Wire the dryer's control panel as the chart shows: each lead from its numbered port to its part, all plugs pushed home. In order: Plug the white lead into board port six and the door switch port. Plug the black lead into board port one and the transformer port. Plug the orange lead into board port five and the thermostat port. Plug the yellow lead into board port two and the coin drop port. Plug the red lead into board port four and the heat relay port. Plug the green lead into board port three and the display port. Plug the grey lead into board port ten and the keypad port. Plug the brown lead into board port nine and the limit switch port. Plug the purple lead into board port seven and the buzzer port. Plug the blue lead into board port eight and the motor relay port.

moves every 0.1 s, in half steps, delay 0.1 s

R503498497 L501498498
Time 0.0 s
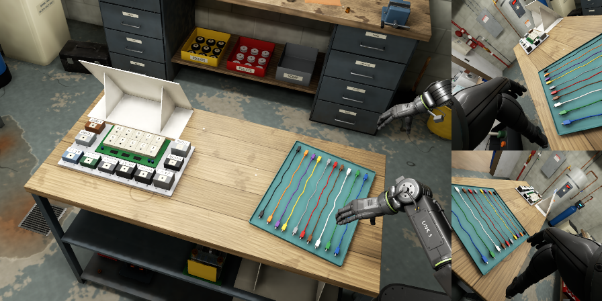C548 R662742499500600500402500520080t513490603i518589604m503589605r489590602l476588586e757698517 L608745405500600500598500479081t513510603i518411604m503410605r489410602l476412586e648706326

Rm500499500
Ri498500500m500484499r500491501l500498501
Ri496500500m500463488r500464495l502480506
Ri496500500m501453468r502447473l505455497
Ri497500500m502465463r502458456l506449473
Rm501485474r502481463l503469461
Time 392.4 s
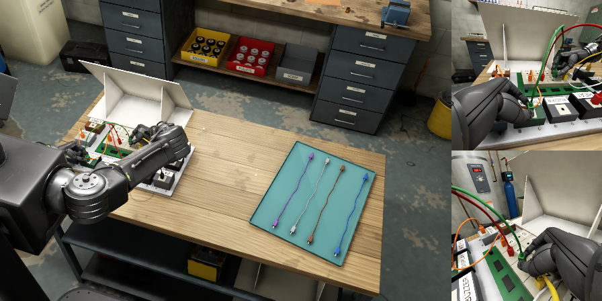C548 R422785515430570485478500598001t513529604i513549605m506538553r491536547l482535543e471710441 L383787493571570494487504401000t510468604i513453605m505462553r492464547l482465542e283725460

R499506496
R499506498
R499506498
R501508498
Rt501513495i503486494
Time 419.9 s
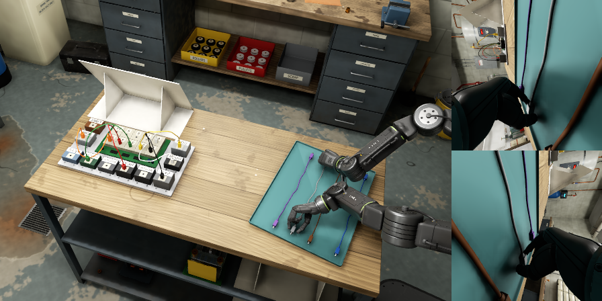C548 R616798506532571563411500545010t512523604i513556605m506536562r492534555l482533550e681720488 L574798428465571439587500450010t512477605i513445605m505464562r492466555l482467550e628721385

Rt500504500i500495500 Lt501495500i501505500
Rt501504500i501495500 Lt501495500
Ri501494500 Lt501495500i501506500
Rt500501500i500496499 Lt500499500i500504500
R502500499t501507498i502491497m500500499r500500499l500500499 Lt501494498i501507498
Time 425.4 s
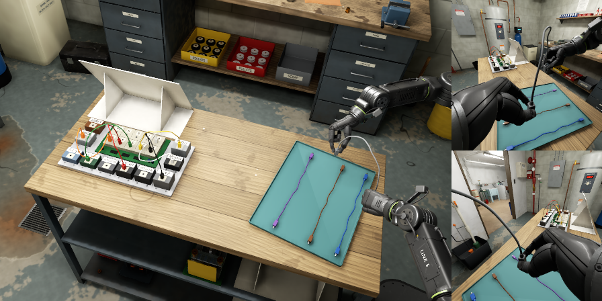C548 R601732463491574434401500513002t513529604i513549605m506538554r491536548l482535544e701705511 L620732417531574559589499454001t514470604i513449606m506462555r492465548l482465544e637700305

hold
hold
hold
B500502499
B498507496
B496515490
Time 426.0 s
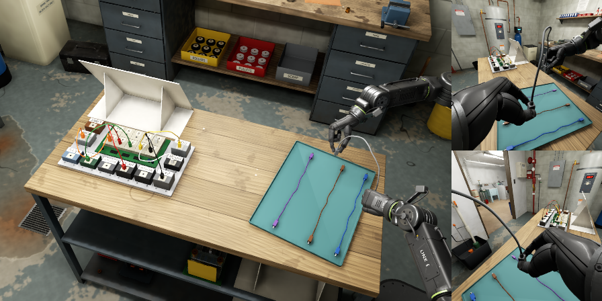C548 R601732463491574434401500513002t513529604i513549605m506538554r491536548l482535544e701705511 L620732417531574559589499454001t514470604i513449606m506462555r491465548l482465544e636700305

Lt500493498i501509497 B494524485
B492532480
B490539475
B489546471
B488551468
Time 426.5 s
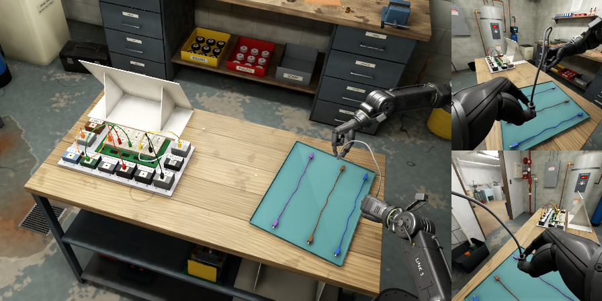C548 R603732458487574434402500519002t513529604i513549605m506538554r491536548l482535544e705705498 L618732410535574557586499448001t513470604i513450605m506462555r491465548l482465544e628700297

R501500497 B486556465
B486560462
B486563460
B485564460
B484564460
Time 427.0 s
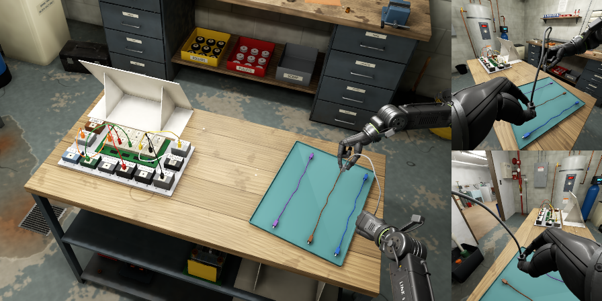C548 R604732444478574437405500532002t513529604i513549605m506538554r491536548l482535544e711705471 L613732395543574552578499437001t513470604i513450605m506462555r491465548l482465544e607700282

B485564460
Lt499492498i501508498 B486562461
B487558463
B487554466
B488549469
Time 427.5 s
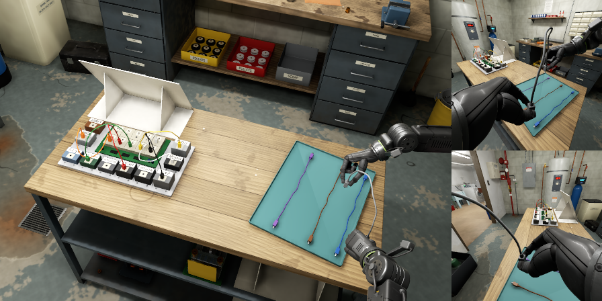C548 R603732429469575441411500546002t513529604i513549605m506538554r491536548l482535544e712705440 L604732380550574545568499426001t512470605i513450606m506462555r491465548l482465544e582700269

B490542473
B491535478
B493528483
B495520487
B497511492
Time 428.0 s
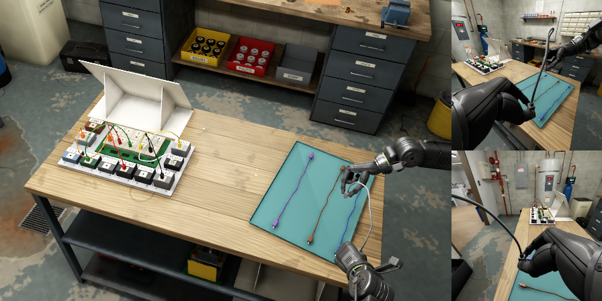C548 R601732420464574444416500554002t513529604i513549605m506538554r491536548l482535544e712705420 L598732371554574540560499420001t512470605i513450606m506462555r491465548l482465544e565700263

B499505496
B501505495
B502511488
B503519479
B504527471
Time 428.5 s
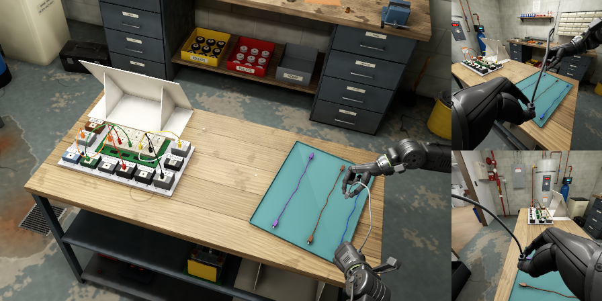C548 R602732421462574445418500557002t513529604i513549605m506538554r491536548l482535544e711705416 L597732371555574538558499418001t512470605i513450606m506462555r491465548l482465544e560700263

B506534464
B507540458
B508545452
B510550446
B511554441
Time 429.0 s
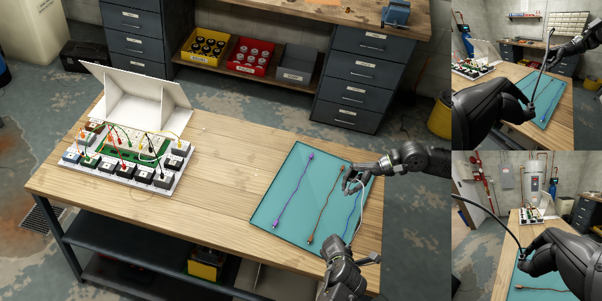C548 R602732423454574451427500568002t513529604i513549605m506538554r491536548l482535544e710705404 L590732375560574530545499411001t512470605i513450606m506462555r491465548l482465544e538700274

B511557437
B512560434
B513563432
B513564431
B513564430
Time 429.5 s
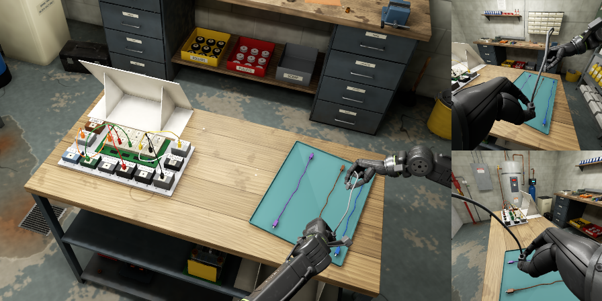C548 R605732429444574464445500584002t513529604i513549605m506538554r491536548l482535544e705705384 L582732385565574515523499403001t512470605i513450606m506462555r491465548l482465544e507700300

B513564430
Lt502493498 B513563432
B513561435
B512558438
B511554441
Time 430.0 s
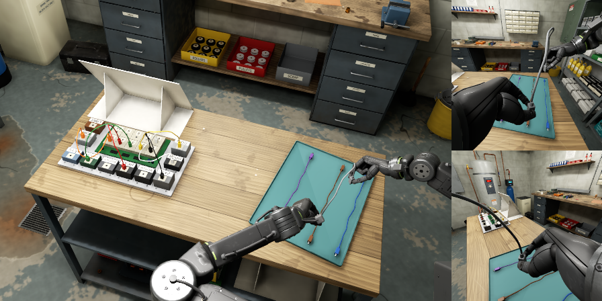C548 R609732434436574479469500595002t513529604i513549605m506538554r491536548l482535544e695705365 L575732397567574497497499400001t513470605i513450606m506462555r491465548l482465544e481700334

B509550446
B508545451
B507539457
B506533464
B505526472
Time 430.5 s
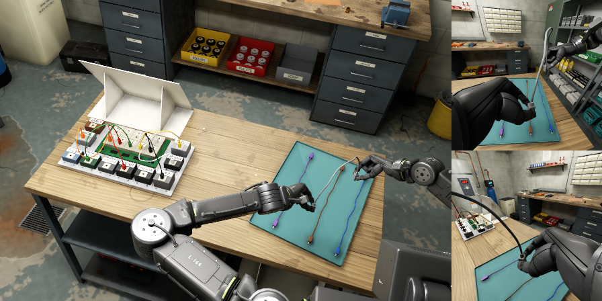C548 R613732437434574492488500599002t513529604i513549605m506538554r491536548l482535544e684705352 L573732408565574484477499403001t513470605i513450606m506462555r491465548l482465544e468700365

B503520479
B502513486
hold
B500502499
B500505500
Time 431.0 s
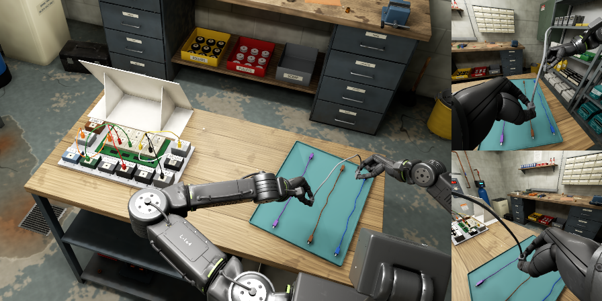C548 R614732438433574497495500600002t513529604i513549605m506538554r491536548l482535544e679705348 L572732412564574479470499405001t513470605i513450606m506462555r491465548l482465544e465700376

B501510500
B501515500
B502519500
B502524500
B502528501
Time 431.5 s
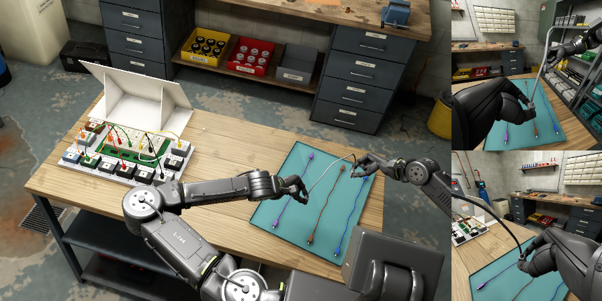C548 R609732440433574497495500600002t513529604i513549605m506538554r491536548l482535544e673705351 L567732414564574479470499405001t513470605i513450606m506462555r491465548l482465544e459700378

B502532500
Lt500492497 B503535500
B504539500
B504543500
B504546500
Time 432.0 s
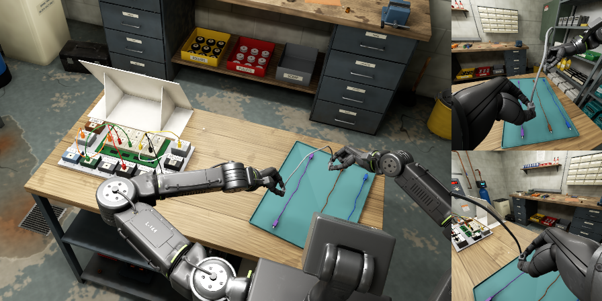C548 R593732447433574497495500600002t513529604i513549605m506538554r491536548l482535544e656705358 L550732421564574479470499405001t513470604i513450606m506462555r491465548l482465544e442700385

B504549500
B504552500
B504555500
B505558500
B505561500
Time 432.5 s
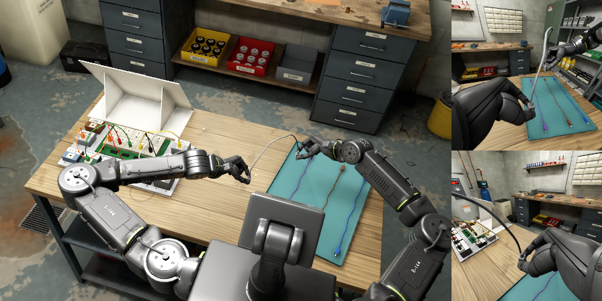C548 R567732457433574497495500600002t513529604i513549605m506538554r491536548l482535544e631705368 L525732431564574479470499405001t512470604i513450606m506462555r492465548l482465544e417700395

B505562500
B506564500
B506565500
B505567500
B505568500
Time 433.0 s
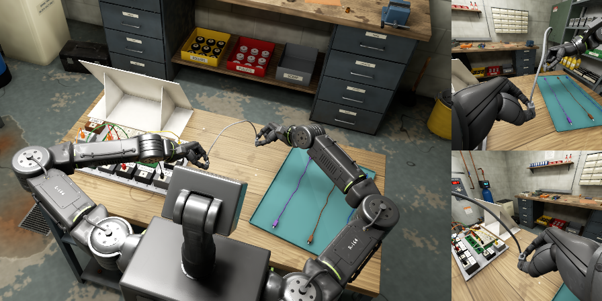C548 R535732471433574497495500600002t513529604i513549605m506538554r491536548l482535544e599705381 L493732444564574479470499405001t512470604i513450606m506462555r491465548l482465544e385700409

B506568500
B506568500
B506568500
B506568500
B506568501
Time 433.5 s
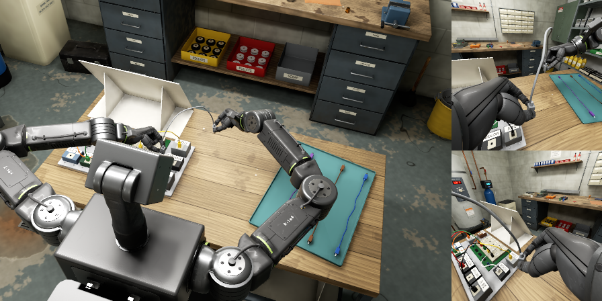C548 R500732485433574497495500600002t513529604i513549605m506538554r491536548l482535544e564705395 L458732459564574479470499405001t512470604i513450606m506462555r491465548l482465544e350700423

B505567500
B505566500
B505565500
B506563500
B505561500
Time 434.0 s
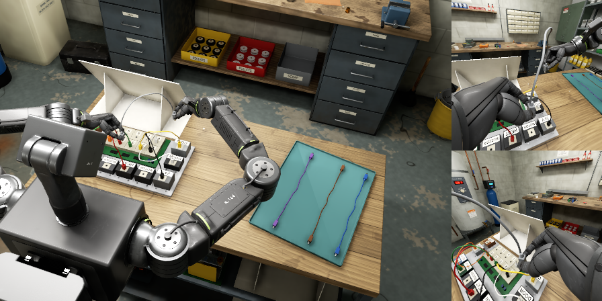C548 R466732499433574497495500600002t513529604i513549605m506538554r491536548l482535544e530705409 L423732472564574479470499405001t512470604i513450606m506462555r491465548l482465544e316700436

Lt501493498 B505559500
B505556500
B505553500
B504551500
B504548500
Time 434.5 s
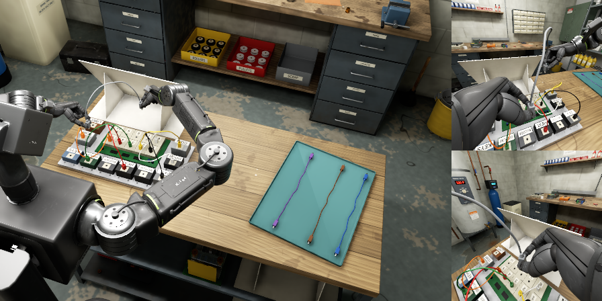C548 R436732511433574497495500600002t513529604i513549605m506538554r491536548l482535544e501705421 L394732485564574479470499405001t512470604i513450606m506462555r491465548l482465544e287700449

B504544500
B503540500
B503537500
B503533500
B502529500
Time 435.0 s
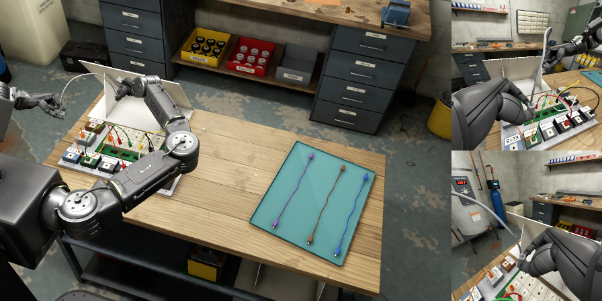C548 R414732520433574497495500600002t513529604i513549605m506538554r491536548l482535544e479705430 L372732493564574479470499405001t512470604i513450606m506462555r491465548l482465544e265700458

B502525500
B502521500
B501516500
B501512500
B501508500
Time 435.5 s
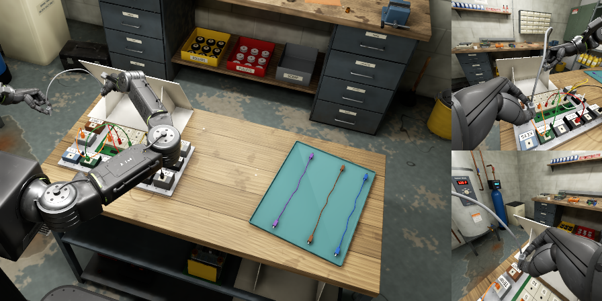C548 R402732525433574497495500600002t513529604i513549605m506538554r491536548l482535544e467705435 L360732498564574479470499405001t512470604i513450606m506462555r491465548l482465544e253700462

hold
hold
hold
hold
hold
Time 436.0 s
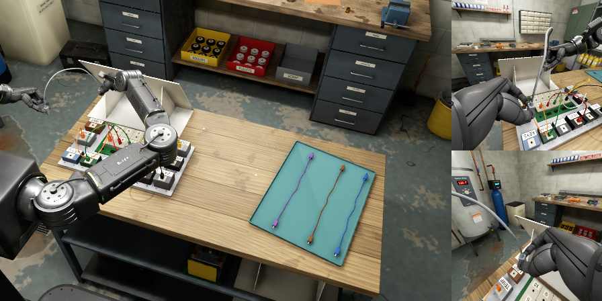C548 R401732525433574497495500600002t513529604i513549605m506538554r491536548l482535544e465705436 L358732499564574479470499405001t512470604i513450606m506462555r491465548l482465544e251700463

hold
R499500498t501509497i502491497 L499500498t501490497i502512496
R502504499t501511496i502489496m500500499l500500499 L501504497t501488496i502514495m500500499
R502508499r500500499 L503510497r500499499l500500499
R503512501 L504512499
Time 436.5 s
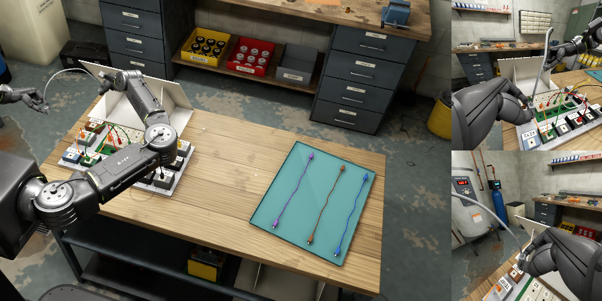C548 R401732525433574497495500600001t513530604i514549605m506538554r491536548l482535544e465705436 L358732499564574479470499405001t512470604i513451606m506462554r491465548l482465544e251700463

R503514501m500500499r500501499 L504514499m500500499
R503514501t501510497 L502514499r500500499
R502514499 L501514497
R502514499 L503514497
R502514499 L503514497
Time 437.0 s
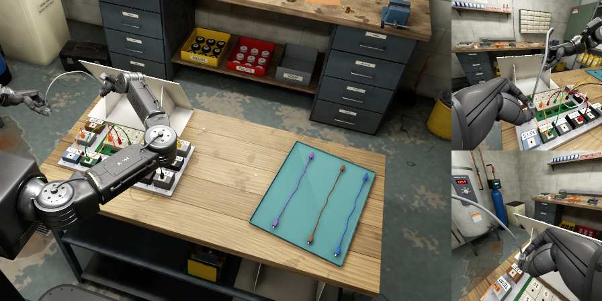C548 R401735526433574497495500600001t513530604i514549605m506538553r492536547l481535543e464707436 L359735499564574479470499405001t512470604i513451606m506462553r492464547l482465543e251701464

R503514501 L504514499
R503514501 L504514499
R503512501 L503512497
R503512501 L503512497
R501512502 L503512497
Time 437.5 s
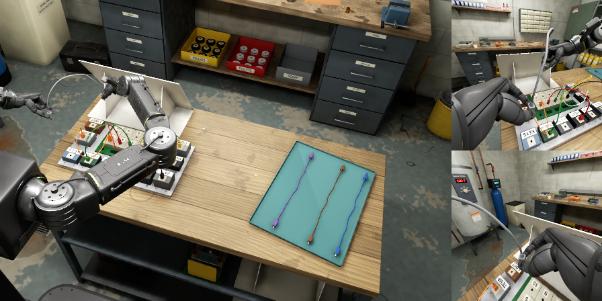C548 R401738527433574497495500600001t512530604i514549605m506538553r492536547l481535543e464709436 L359738499564574479470499405001t512470604i513451606m506462553r492464547l482465543e252702464

R501512502 L503514497
R501512502 L503514497
R503512503 L501514497
R503512503 L501514497
R503512501 L503514497
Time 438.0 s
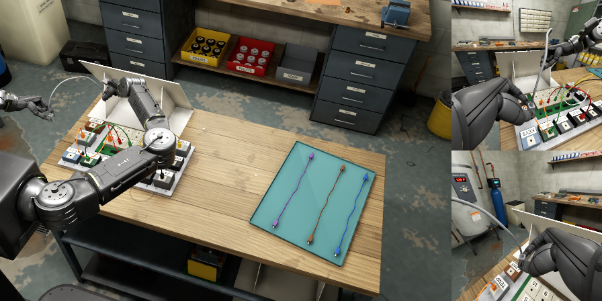C548 R402741528433574497495500600001t512530604i514549605m506538553r492536547l481535543e463710437 L360741499564574479470499405001t512470604i513451606m506462553r492464547l482465543e252703465

R503512501 L503514497
R503512501 L503514497
R503512501 L503514497
R503512501 L503514497
R503514501 L503512497
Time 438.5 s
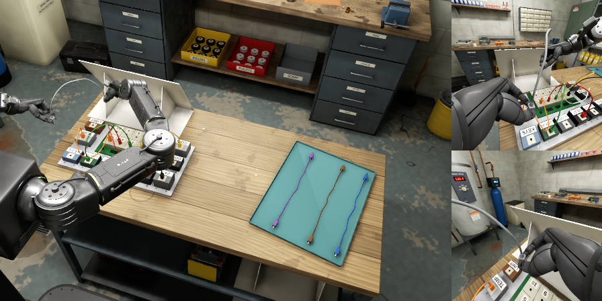C548 R402744529433574497495500600001t512530604i514549605m506538553r492536547l481535543e462712438 L360744499564574479470499405001t512470604i513451606m506462553r492464547l482465543e253705465

R503514501 L501514497
R500514500 L501514497
R501514502 L501514496
R501514502 L503514495
R503512501t502511497 L503514497
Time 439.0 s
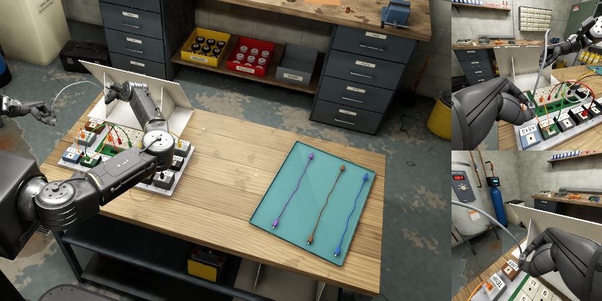C548 R402747530433574497495500600001t512530604i514549605m506538553r492536547l481535543e461714438 L361747499564574479470499405001t512470604i513451606m506462553r492464547l482465543e253706466

R502514499 L503514497
R502514499 L501514497
R502514499 L501514497
R503514501 L503514497
R503514501 L503514497
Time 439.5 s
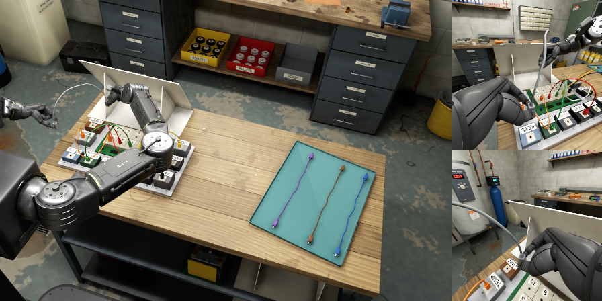C548 R403750530433574497495500600001t513530604i514549605m506538553r492536547l481535543e461716438 L361750499564574479470499405001t512470604i513451606m506462553r492464547l482465543e254707466

R503514501 L503514497
R501514502 L501514497
R501514502 L501514497502500499500t502487496
R500514500 L503514497
R502512499 L503514497
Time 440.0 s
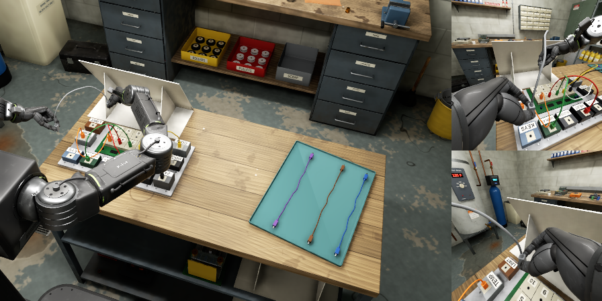C548 R403753531433574497495500600001t513530604i514549605m506538553r492536547l481535543e459717439 L361753499564574479470499405001t512470604i513451606m506462553r492464547l482465543e254709466

R502512499 L503512497
R502514499 L503514497
R502514499 L503514497
R502514499499502498500e493502504 L503514497
R502514499e494500506 L503512497
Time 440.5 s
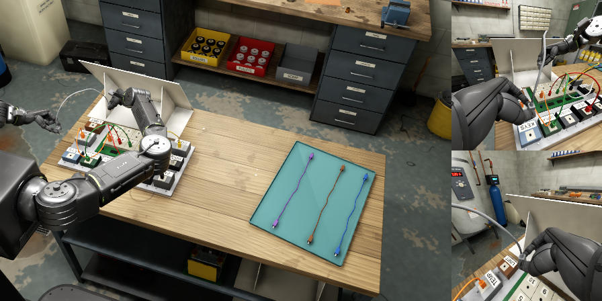C548 R403756532433574497495500600001t513530604i514549605m506538553r492536547l481535543e459719439 L362756499564574480470500405001t512470605i513451606m506462553r492464547l482465543e255711467

R502514499e493502504 L503514497
R502514499500500500500e493508504 L503514497
R502514499e493510504 L503514497e506502506
R499514498 L503514497
R499514498 L503512497
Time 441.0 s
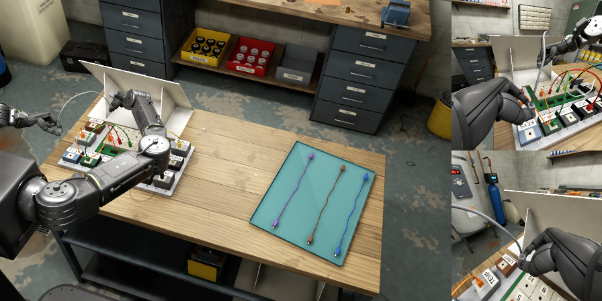C548 R404759532434575497496500600001t513530604i514549605m506538553r492536547l481535543e458720439 L362759499564574480470500405001t512470605i513451606m506462553r492464547l482465543e256712467

R501514497 L504512499
R501514497 L501514497
R501512497 L501514497
R499514498 L501514497
R499514498 L503514497
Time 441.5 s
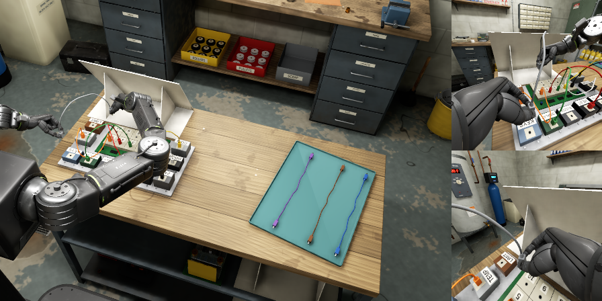C548 R404762533433575497496500600001t513530604i514549605m506538553r492536547l481535543e457722440 L363762499564574480470500405001t512470605i513451606m506462553r492464547l482465543e256713468

R501514497 L504514499
R501514497 L504512499
R501514497 L504512499
R501514497 L503514497
R501514497 L503514497
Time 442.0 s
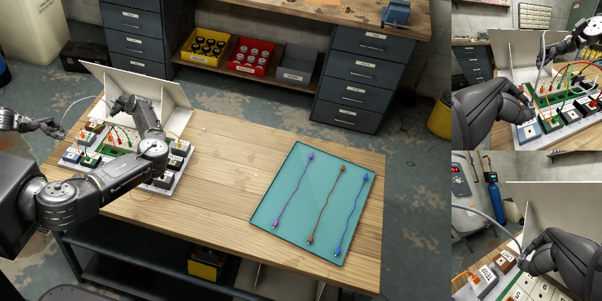C548 R404765533433575497496500600001t513530604i514549605m506538553r492536547l481535543e456723440 L363765499564574480470500405001t512470605i513451606m506462553r492464547l482465543e257715468

R501514497 L501514497
R501514497 L501514497
R501514497 L501514497
R499514498 L501514497
R499514498 L502514499
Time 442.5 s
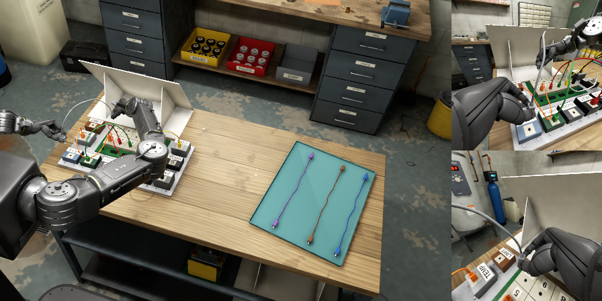C548 R404768533434575497496500600001t513530604i514549605m506538553r492536547l481535543e455725440 L364768499564574480470500405001t512470605i513451606m506462553r492464547l482465543e258716469

R499516498 L502514499
R501516497t503511496 L503514497
R501516497 L503514497
R501514497 L503514497
R501514497 L501514497
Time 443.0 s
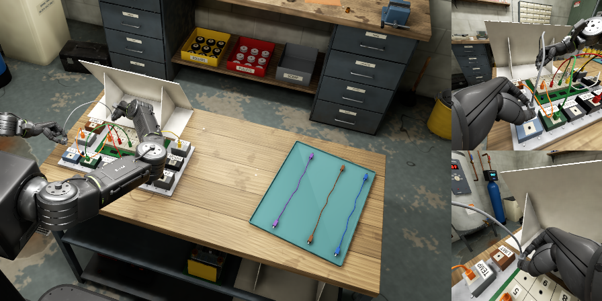C548 R404772533434575497496500600001t514530604i514549605m506538553r492536547l481535543e454727440 L364771499564574480470500405001t512470605i513451606m506462553r492464547l482465543e259718469

R499514498 L501514497
R499514498 L501514497
R499514498 L501514497
R501514497 L501514497
R501514497 L501514497
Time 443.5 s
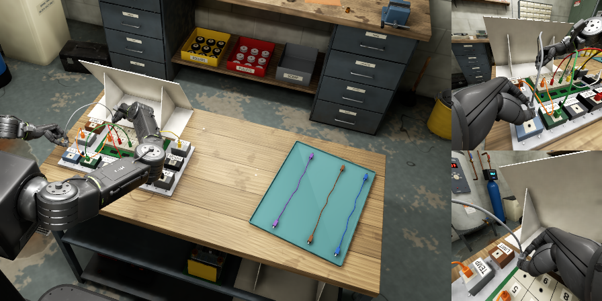C548 R404775533433575497496500600001t514530604i514549605m506538553r492536547l481535543e453729440 L364774499564574480470500405001t512470605i513451606m506462553r492464547l482465543e259720469

R501514497 L501514497
R501514496t500511496 L499514498
R501514496 L499514498
R499514498 L499514498
R499514498 L501512497
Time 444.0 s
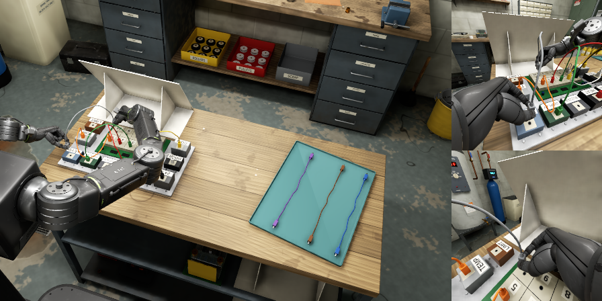C548 R404778533433575497496500600001t514530604i514549605m506538553r492536547l481535543e452731440 L364777499564574480470500405001t512470605i513451606m506462553r492464547l482465543e260722469

R499514498 L501512497
R501514497 L501514497
R501514497 L501514497
R499514498 L499514498
R499512498 L499512498
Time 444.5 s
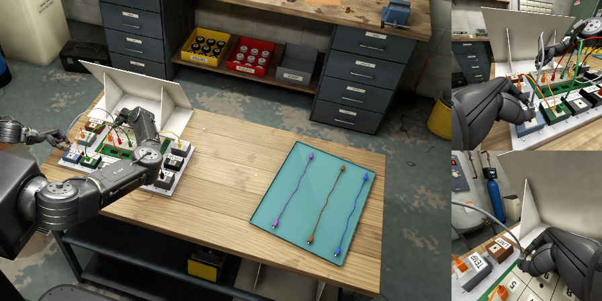C548 R404781534434575497496500600001t513530604i514549605m506538553r492536547l481535543e450733440 L364780499564574480470500405001t512470605i513451606m506462553r492464547l482465543e260724469

hold
hold
hold
hold
L501500497501500497500
L501504496500500494500
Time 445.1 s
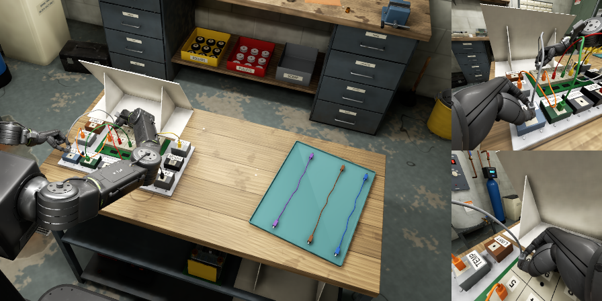C548 R404783534434575497496500600001t513530604i514549605m506538553r492536547l481535543e449734440 L364782499564574480470500405001t512470605i513451606m506462553r492464547l482465543e260725468

L501508496501500489500
L499512496502500487500
L499512496502500487500
L499510496
L499508496
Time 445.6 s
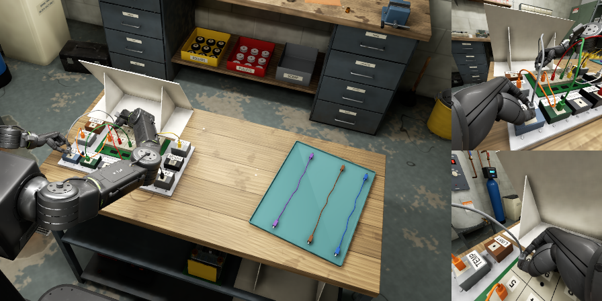C548 R404783534434575497496500600001t513530604i514549605m506538553r492536547l481535543e449734440 L364784499569569480470503405001t512470605i513451606m506462553r492464547l482465543e260728466

L499508496
L499508496
L501508496
L501506497
L501506497
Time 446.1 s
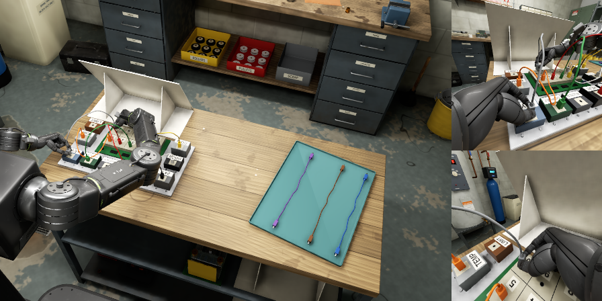C548 R404783534434575497496500600001t513530604i514549605m506538553r492536547l481535543e449734440 L364785499570569480470503405001t513470605i513451606m506462553r492464547l482465543e259730465

L501508497
Lt502487496
Lt502484494i503517493
L501498497t502481493i504519492
hold
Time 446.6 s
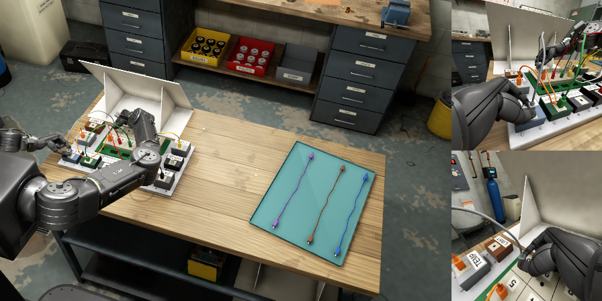C548 R404783534434575497496500600001t513530604i514549605m506538553r492536547l481535543e449734440 L364786499570568481470503405000t514470605i513451605m506462553r492464547l482465543e260731465

hold
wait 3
Lt501488496i502512495m500500499
L501502496t501489496
L501504496
L501506496
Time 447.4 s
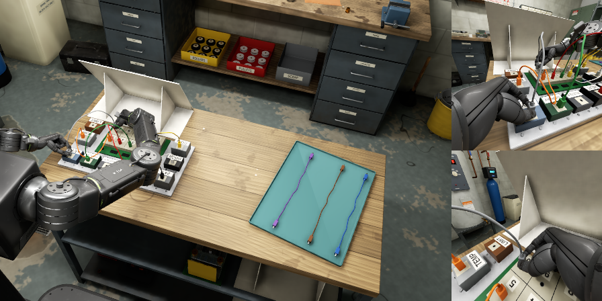C548 R404783534434575497496500600001t513530604i514549605m506538553r492536547l481535543e449734440 L364786499570569480470503405001t513470605i513451605m506462552r492464547l482465543e260731465

L501506496t501486495i503514495
L501508496t501484494i503516494
L501510497t501481493i503518493
L501510497t501479492i502520491
L501512497t502477490i503522489
